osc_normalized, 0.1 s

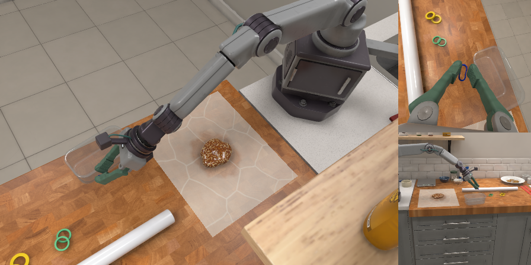R 474 -509 102, 30 -59 -75, -93 -34 -11, 13. Camera 820 -315 823, -58 0 -82, -16 98 12

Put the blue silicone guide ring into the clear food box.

[-0.062, -0.028, 0.006, 0.046, -0.019, -0.095, 0.74]
